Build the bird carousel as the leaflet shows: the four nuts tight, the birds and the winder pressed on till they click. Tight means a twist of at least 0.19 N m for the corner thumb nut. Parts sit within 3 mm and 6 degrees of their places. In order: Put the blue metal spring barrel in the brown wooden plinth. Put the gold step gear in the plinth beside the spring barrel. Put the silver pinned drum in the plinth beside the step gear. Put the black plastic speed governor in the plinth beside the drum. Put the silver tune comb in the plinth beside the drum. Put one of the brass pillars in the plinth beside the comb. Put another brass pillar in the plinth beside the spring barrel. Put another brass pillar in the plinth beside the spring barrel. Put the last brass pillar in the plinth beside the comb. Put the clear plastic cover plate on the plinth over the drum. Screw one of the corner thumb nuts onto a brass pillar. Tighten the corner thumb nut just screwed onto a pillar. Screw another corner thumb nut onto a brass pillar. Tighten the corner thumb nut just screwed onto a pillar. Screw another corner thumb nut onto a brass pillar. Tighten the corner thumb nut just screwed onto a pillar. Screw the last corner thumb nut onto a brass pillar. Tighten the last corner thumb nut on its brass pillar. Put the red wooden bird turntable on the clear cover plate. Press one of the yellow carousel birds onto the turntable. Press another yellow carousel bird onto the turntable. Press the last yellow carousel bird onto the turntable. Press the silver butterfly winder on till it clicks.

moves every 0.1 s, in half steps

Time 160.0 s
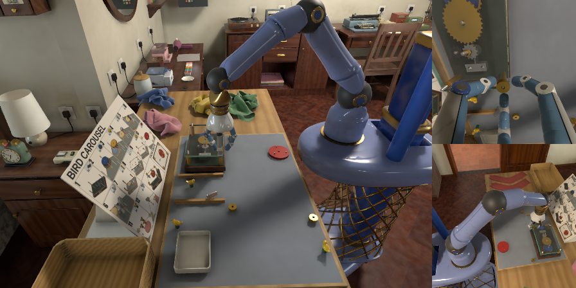C536 R497637427500600500584500445030t500477646i520512646m481511647e563537455

R500500500t500504500i496498500m505497499
Rt500504500i496498500m505497499
Rt500504500i496498500m504497500
Rt500499500i496497500m499500500
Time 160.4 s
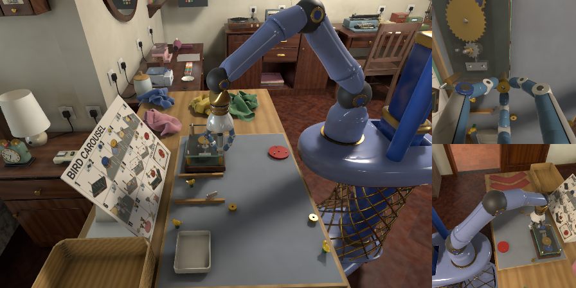C536 R497637427500600500585500447021t500480647i516509647m485509647e563537455

Ri496497500m499500500
Rt500504498i497498498m505497497
R500502500t500509497i492495495m511494495
Rt500508498i493496496m510494496
Rt500508497i491495495
Rm509493495
hold
Rt500508497
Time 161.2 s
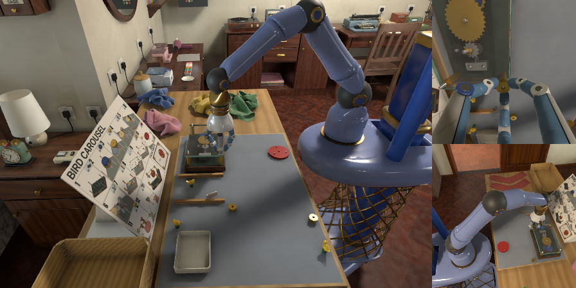C536 R497637427500600500585500447019t500481646i514508646m486509646e563537455

R500502500500524500500
R500502500500566500500
R500500500500596500500
R500500500500608500500t500510496i490494495m511492494
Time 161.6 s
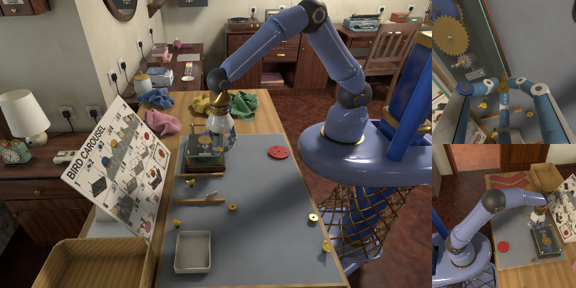C536 R497637426500600500556500417019t500481647i514508646m486509646e564537452

R500500502500608500500t500511495i489493494m513492493
R500500502500606500500i488492494m514491493
R500500502500606500500t500511495
R502500502500606500500
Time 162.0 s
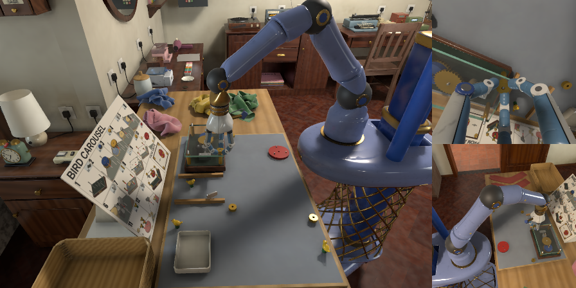C536 R496637426500600500478500403018t500482646i513509646m486510647e565536447

R502500502500606500500m514490492
R502500502500608498500
R502500502500606498500
R502500502500608500500
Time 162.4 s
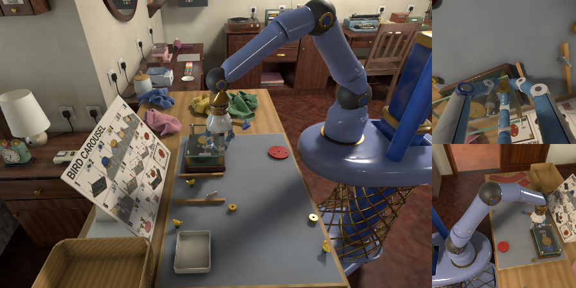C536 R496637427500600500414500449018t500482646i513509646m486510647e566536443

R504500501500606500500
R504500501500606500500e507502468
R504500499500608498500
R504500499500608500500
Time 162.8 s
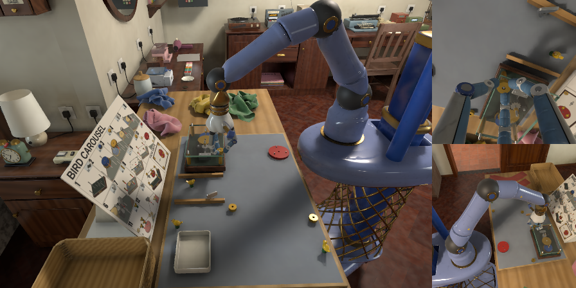C536 R496637427500600500404500527018t500482646i514509647m486511647e568537437

R502502500500608500500
R504502497500606500500
R504500497500606498500
R504500497500608498500
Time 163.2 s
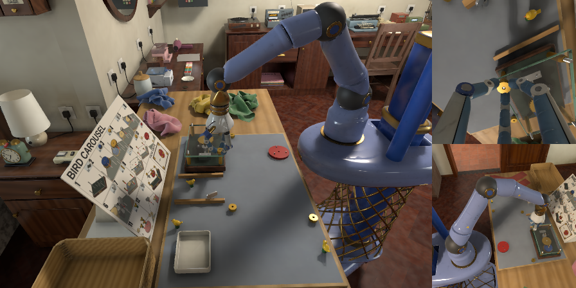C536 R496637427500600500453500588018t500482646i514509647m487510646e569538432

R502502498500606500500
R502502498500606500500
R502500498500608500500
R502500498500608500500i488492493m512488492
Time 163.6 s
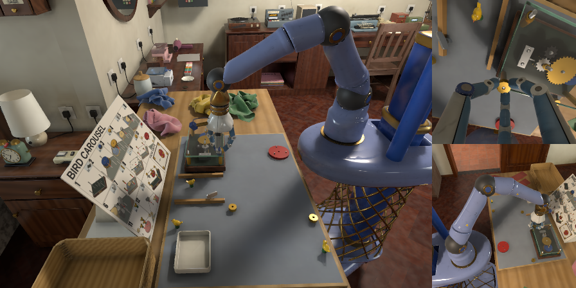C536 R496637427500600500531500595018t500482646i514509647m487510646e570539426

R502500498500608500500
R502502498500608498500i487492492
R502500498500608500500
R500500498500606500500
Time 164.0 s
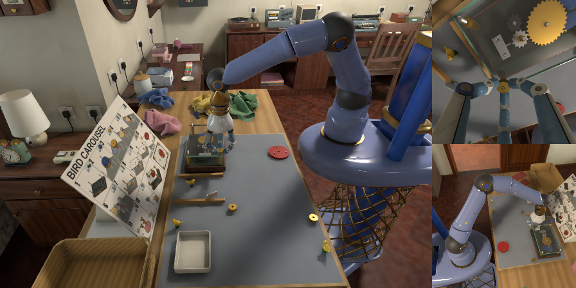C536 R497637427500600500590500543018t500481646i514508646m487509646e571542420

R500500498500582500500
R500500498500538500500
R500500498500510500500
hold
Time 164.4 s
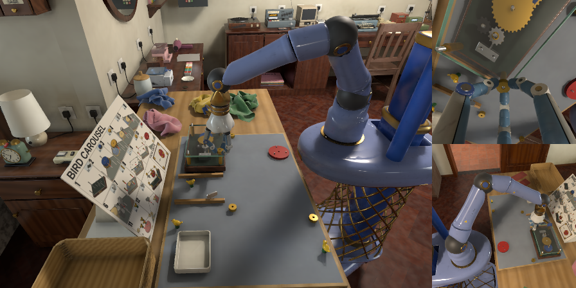C536 R497637427500600500600500506018t500481646i514508646m487509646e571543417

hold
Rt500506498i494496497m506495497
Rt500501500i499500500m501500500
Rt500499500i501500500m499500500
Rt500498500i501501500m498501500
Rt500498499i501501499
Rt500497500i502501500m497501500
Rt500496500i505503500m494502500
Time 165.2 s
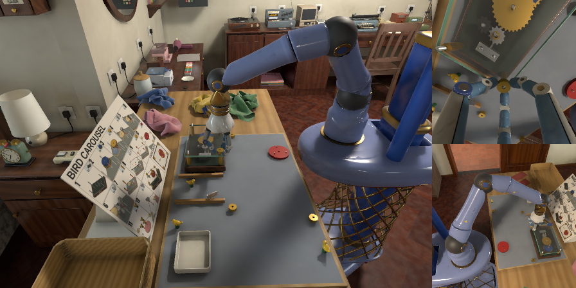C536 R497637427500600500600500506024t500478646i517510646m484511647e571543417

Ri505503500
Ri504502500
Rm498501500
R500500502500476500500e500500500
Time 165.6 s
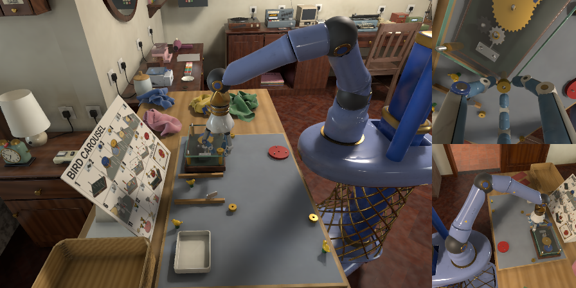C536 R497637427500600500600500506033t500475646i521513646m479512647e571543417

R500500502500434500500m499500500
R500500500500404500500
R500500500500394500500
R500500500500394500500
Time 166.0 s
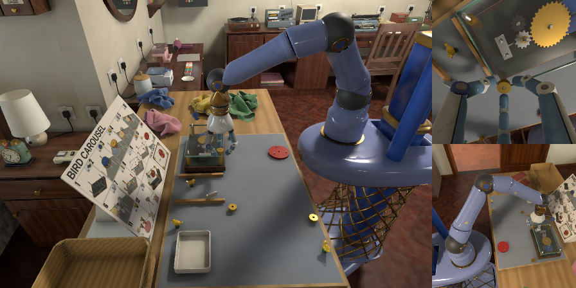C536 R497637427500600500577500564034t500475646i522513646m478512647e571541422

R500498502500396500500
R500498502500394500500
R500500500500394500500
R500500500500396500500
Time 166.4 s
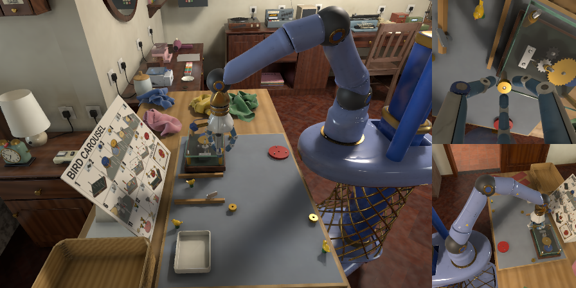C536 R497637427500600500508500600034t500475646i522513646m478512647e570539428

R500498500500394500500
R500500502498394500500
R498500502498396500500
R500500500500394500500
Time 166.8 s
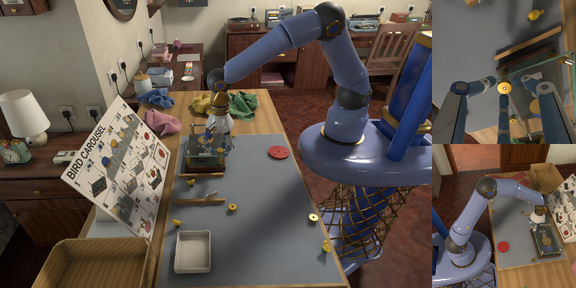C536 R496637427500600500434500575034t500475646i522513646m478512647e569537434

R500500500500396500500
R500498500500396500500
R500498502500394500500
R500500500500394500500
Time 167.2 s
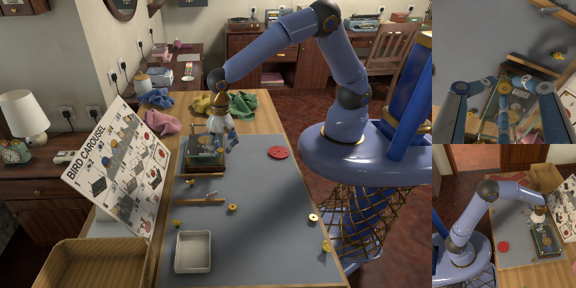C536 R496637427500600500400500505034t500475646i522513646m478512647e568536439

R500500500500394500500
R500500500500394500500
R500500500500396500500
R500500500500396498500e494502515
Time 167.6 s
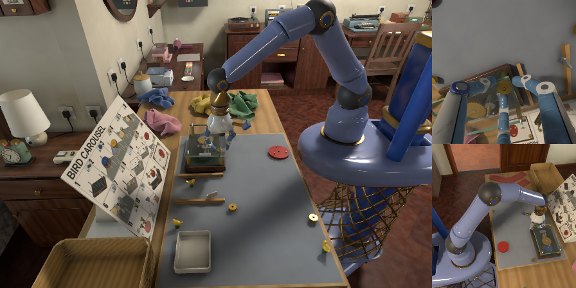C536 R496637427499600500427500432034t500475646i522513646m478512647e566536444

R500500500500396498500
R500500500500394500500
R500500500500394500500
R502500500500392500500
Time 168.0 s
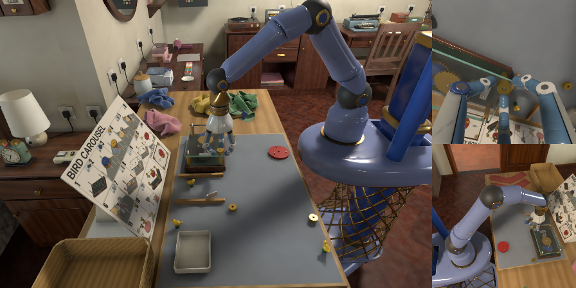C536 R496637427500600500498500400034t500475646i522513646m478512647e565537448

R500500500500394500500
R500498502500396500500
R500500500500396500500
R500500500500418500500
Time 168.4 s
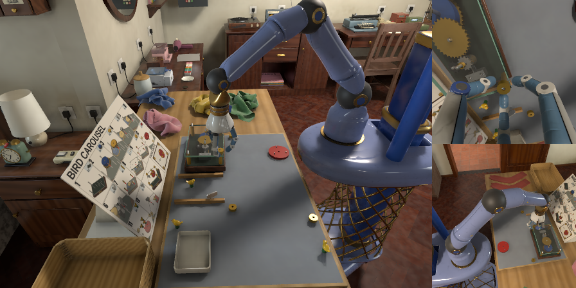C536 R496637427500600500570500429034t500475646i522513646m478512647e563537454

R500500500498462500500
R500500500498490500500
hold
Rt500505500i496497500m504498500
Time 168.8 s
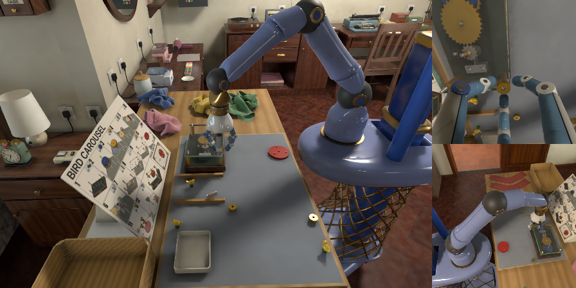C536 R496637427500600499582500442034t500475646i522513646m478512647e563538455

Ri492495500
Rt500505500i496498500m504498500
Rt500505500i496497500m505497500
Rt500505500i497498500
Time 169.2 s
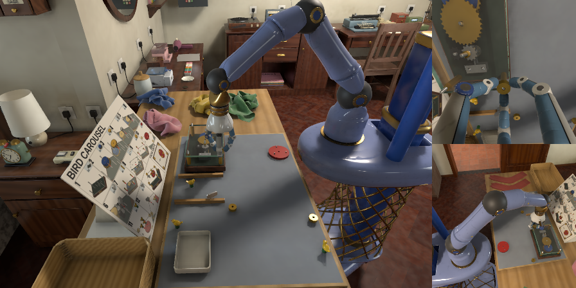C536 R496637427500600499581500442023t500481647i517510647m483510647e563538455

Rt500503499i495497498m504497498
Rt500511494i485491491m514492491
Rt500518489i477487484m523487484
Rt500517491i479488486m520488487
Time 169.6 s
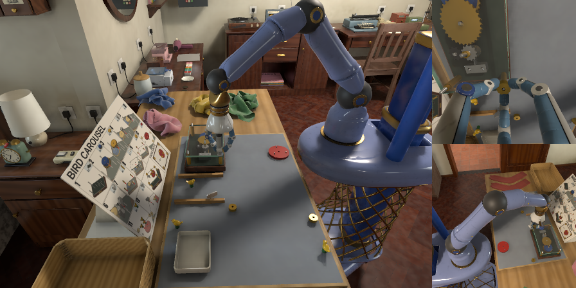C536 R496638427500600500581499442017t500483646i514509646m486509645e563538455

Rt500518491i478487486m521487487
Rt500520489i476485483m523485484
Rm524485483
hold
Rm523485484
hold
R500494500
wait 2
R500494502500542500500
R500494502500586500500
R500494500500602500500
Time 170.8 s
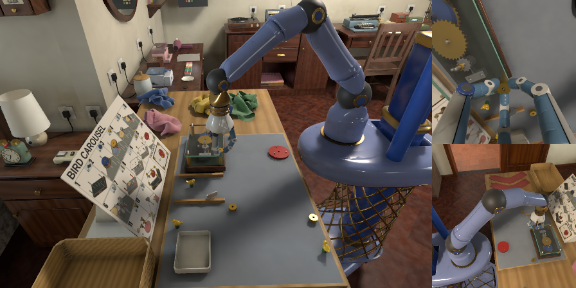C536 R496638427500600499552499414017t500483646i514509646m486509645e564537453

R500494500500602500500
R500496500502604500500
R500496500502602500500i476484483m522484484
R500494502500602500500
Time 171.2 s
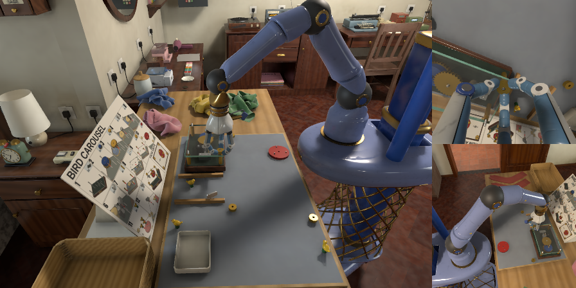C536 R496638427500600500477500403017t500483646i514508646m486509645e565537448

R500496502500602500500
R502496502500604500500
R502494502500602500500
R502496502500602500500
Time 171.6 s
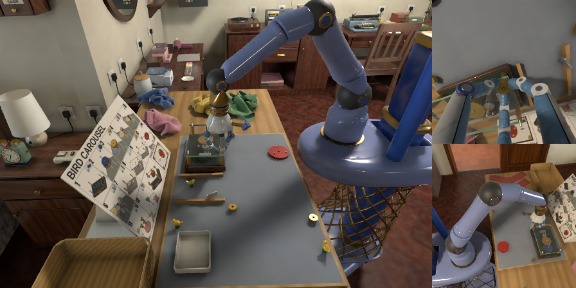C536 R496638427500600500416500446017t500483646i514508646m486509645e566536444

R502496500500602500500m521483485
R502494500500602500500e507500470
R502494500500602500500
R502496502500602500500
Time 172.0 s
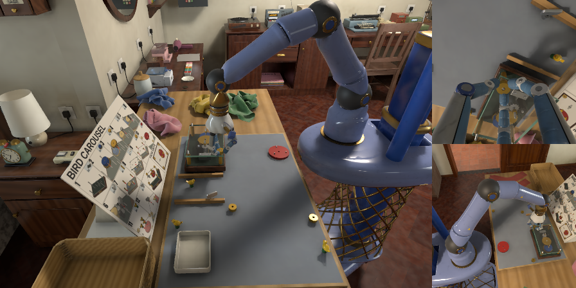C536 R496638427500600500402500521017t500483646i514508646m486509646e567537438

R502496502500598500500
R502496500500582500500i477484484
R502496500500564500500
R504496499500554500500
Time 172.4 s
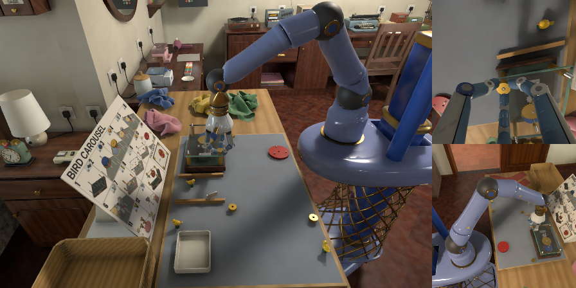C536 R496638427500600500430500571017t500483646i514508646m486509646e568537434

R504496499500552500500t500519489i478485484m520484485
R504496499500552500500
R504496499500552500500
R504496499500552500500
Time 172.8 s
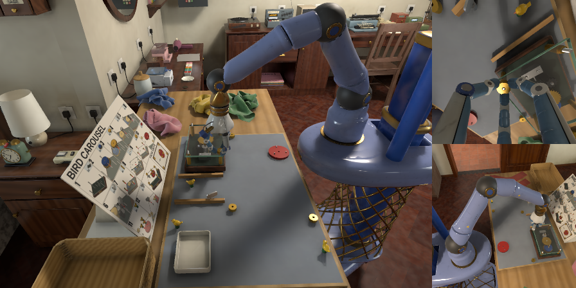C536 R496638427500600500463500593017t500483646i514508646m486509645e569538432

R504496499500552500500
R504496497500552500500i476485483m519482485
R502496498500550500500
R502496498500530498500
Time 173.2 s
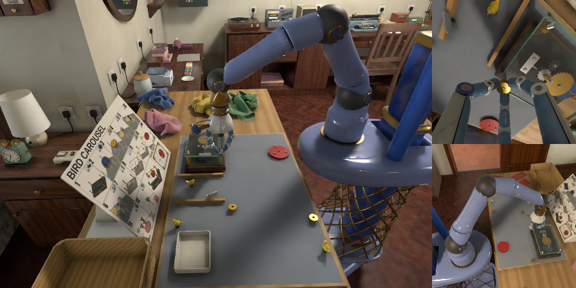C536 R496638427500600500498500600017t500483646i515507646m487509645e569538429

hold
hold
R502496498500510500500
R502496498500522500500t500520488i475486482m518481485
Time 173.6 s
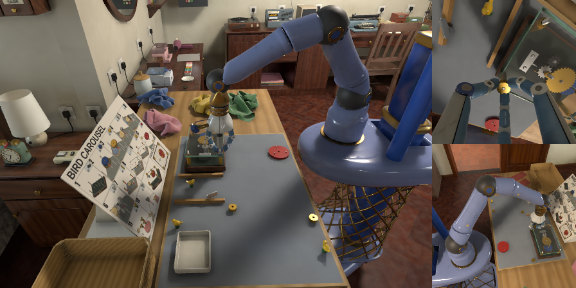C536 R496638427500600500506500600017t500483646i515507646m487509645e569539428

R502496498500526500500
R502496498500526500500
R502496498500526500500t500521489m519480485
R502496500500526500500t500522488i474485481m519479484
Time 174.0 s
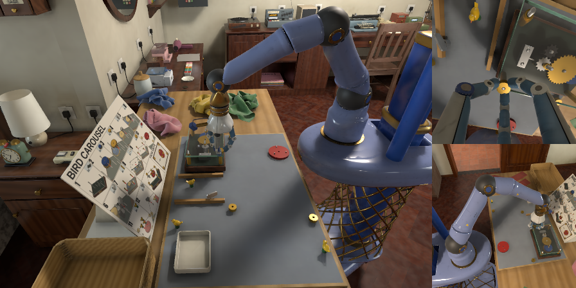C536 R496638427500600500526500597017t500483646i515507646m487509645e569539427

R502496500500526500500
R502496498500526500500i473486481
R500496498500526500500t501522488i473487481m518479484
R500496498500524500500
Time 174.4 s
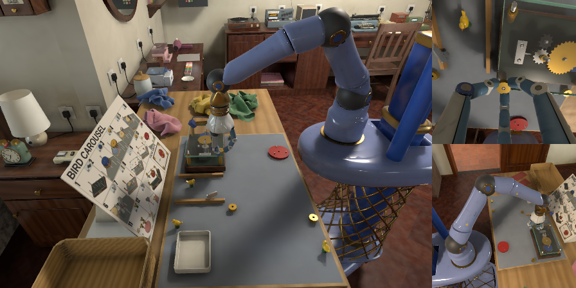C536 R497638427500600500544500590017t500482646i515506646m487509645e570540426

R500496500500516500500
hold
Rt501521488i473488482m517478485
hold
R500496500500502500500
R500496498500512500500
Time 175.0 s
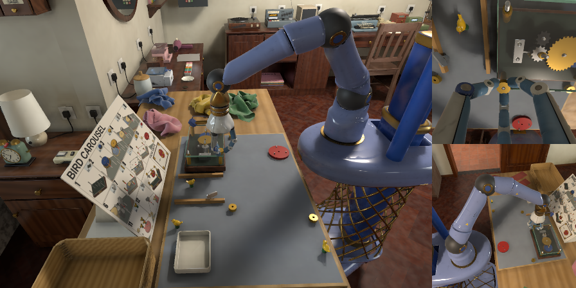C536 R497638427500600500548500588018t500482646i515506646m486508645e570540425

R500496498500522500500
R500496500500526500500t501521488i472489481
R500496502500528500500t501520489m519490487
R500498502500528500500t501520489i472489482m520491488
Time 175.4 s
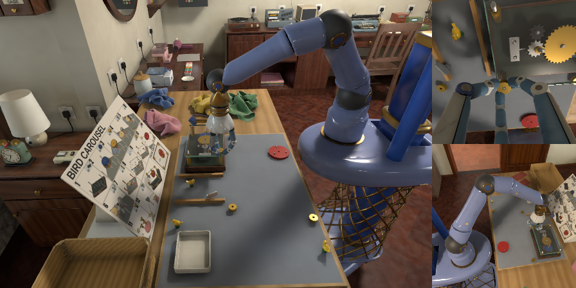C536 R497638427500600500563500578017t500483645i516506646m484501644e570541424

R500498502500528500500t501520489m520492488
R500498502500528500500
R500498502500528500500
R501498504500528502500
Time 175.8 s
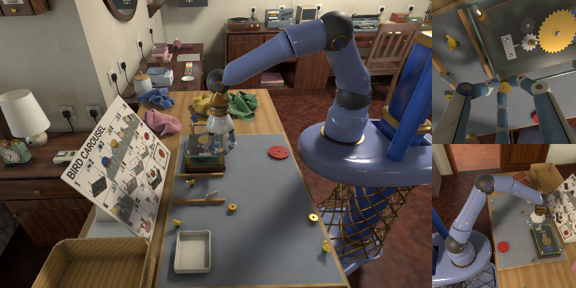C536 R497638427500600500577500564017t500484645i518505646m486504645e570541422

R499498504500526502500
R499498506500518500500t501519489i469492481m518489488
hold
Rt501519490i467493480
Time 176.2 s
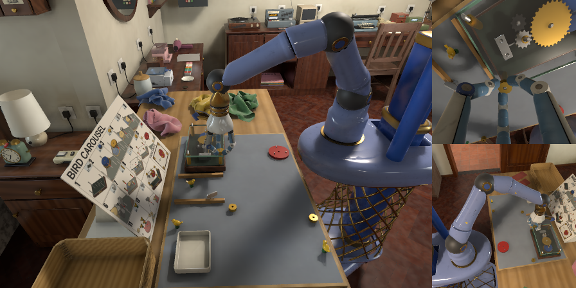C536 R496638427500600500584500554017t500484645i518504646m485506645e570542421

Rt501519489m521487486
R503498504500502500500t501520489i468493480m523486485
R502498502500508500500
R502498502500514500500
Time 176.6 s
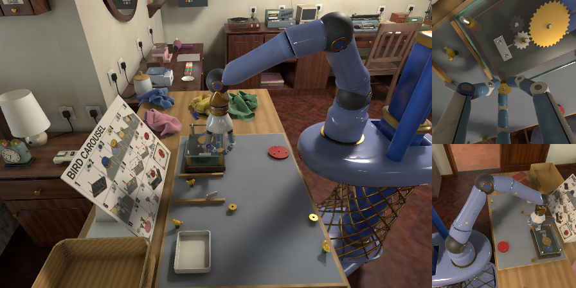C536 R496638427500600499585500552017t500484645i516504645m484507646e570542421

R504498501502516500500t501519489i469494480m524486484
R504498501502516500500t501518490
R504498501500512500500t501518490i468496481
Rt501518490m523484485
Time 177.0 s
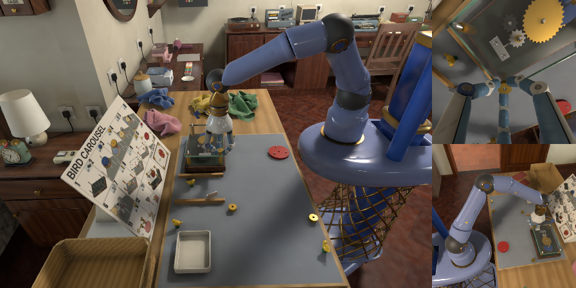C536 R496638427500600500590500543017t500485645i516504645m485508646e570542420

Rt501518490i468497481m522484485
Rt501517490i468498481
Rt501513493i474495486m517488490
Rt500505498i491499497m506495497
Rt500499500i501500500m499500500
Rt500499500i501501500m499501500
Rt500499499i501502499m498501500
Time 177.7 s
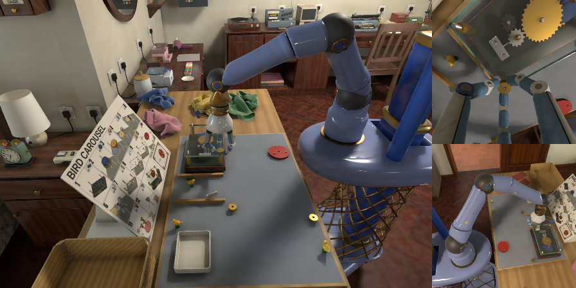C536 R496637427500600500591500542021t500482646i519503646m483509646e571542420

Rt500499499m498501500
Rt500496500i503505500m496502500
Rt500494501i504507501
Rt500494501i503506501m497502500
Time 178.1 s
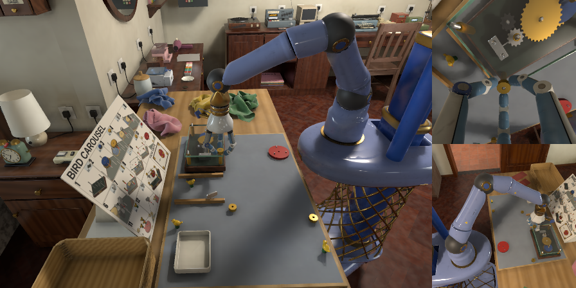C536 R497637427500600500591500542028t500478646i521508646m480511646e571542420

Rt500497501i501504501
R500500500500494500500m499501501
R500500500500468500500i500502500e498500502
R500498502500440500500
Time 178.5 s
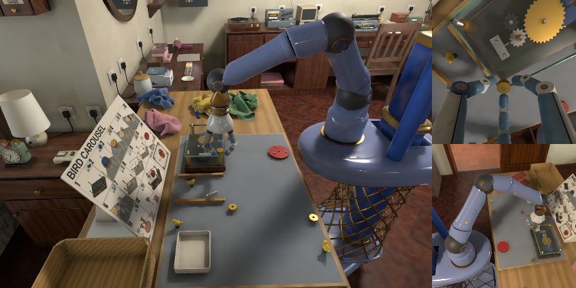C536 R497637427500600500586500551034t500475646i522512647m478512647e571542421

R500498502500426500500
R500498502500424500500
R500498500500424500500
R500498500500428500500t500503500i498499500m503498500
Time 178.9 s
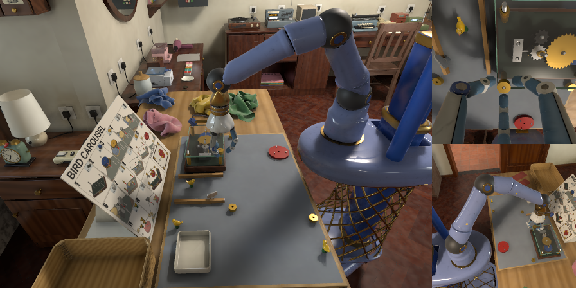C536 R497637427500600500545500589034t500475646i522513646m478512647e570540425

R500498500500456500500t500505500i493496500m505497500
R500500500500486500500i492495500
R500500500t500505500i496498500m505497499
Rt500505500i500500499m504498500
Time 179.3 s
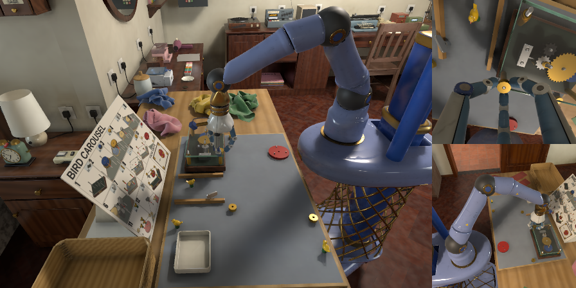C536 R496637427500600500526500597023t500480647i517510647m483509647e570539426

Rt500501500i498499499m502499499
Rt500506497i489493495m509495495
Rt500512493i481489490m516491490
Rt500514493i480489489m517490490
hold
Rt500514493i481489488m518490489
hold
Ri481488489
R502498500500502500500t500516491i478487486m520488487
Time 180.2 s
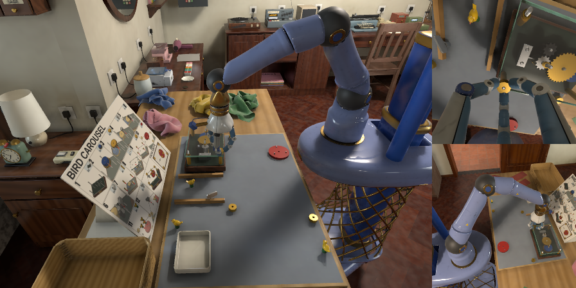C536 R496637427500600500527500596018t500482646i515509646m486508646e570539426

R502498500500510500500t500518490i476485484m523487485
R502496500500520500500t500520488i473484481m525486482
R502498500500526500500m525485482
R500498498500526500500t500515492i479487487m518488488
